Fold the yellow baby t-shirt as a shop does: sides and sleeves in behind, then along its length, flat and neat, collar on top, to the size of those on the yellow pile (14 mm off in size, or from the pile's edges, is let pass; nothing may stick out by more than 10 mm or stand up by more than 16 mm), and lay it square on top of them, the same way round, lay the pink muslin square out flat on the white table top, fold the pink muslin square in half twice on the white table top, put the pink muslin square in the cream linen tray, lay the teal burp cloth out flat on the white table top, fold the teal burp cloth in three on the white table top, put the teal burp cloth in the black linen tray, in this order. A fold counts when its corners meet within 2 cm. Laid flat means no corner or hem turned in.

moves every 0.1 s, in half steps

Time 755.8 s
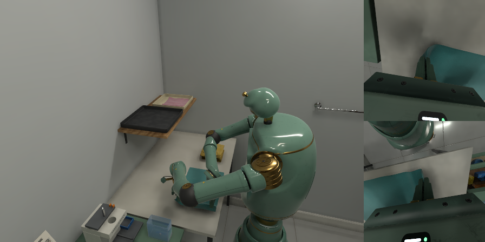C526 R533743480501600499470500405002e542675550 L489743493498600500531501595002e503669425

R503460502 L504462505498500499500
R503462507 L503464509
R502466511 L504466512
R502468516 L504466517
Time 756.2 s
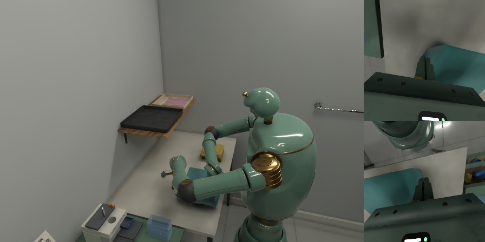C526 R534735482501600499470500405002e541670552 L490736495498600499531501595002e502665426

R504470519 L504468519
R506472520 L505472522
R506474523 L505474522
R506474523 L506476523
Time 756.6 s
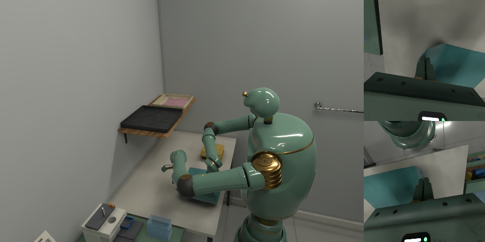C526 R535729486501600499470499405002e540665557 L491730500499600499531501595002e501662430

R508476524 L508476524
R508478524 L510476525
R510478525e504490527 L510478525
R510482525 L511484526
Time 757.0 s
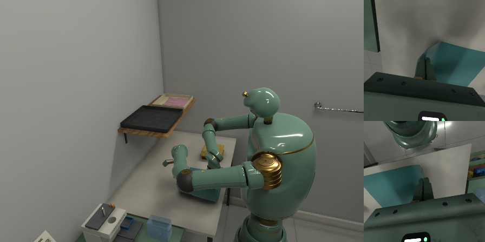C526 R536724492501600499470499405002e540661563 L493725506499600499531501595002e501659435

R510490528 L510488528
R510496528 L509494530
R510498528498500499500 L509498527
R509500530497500501500 L510500528497500501500
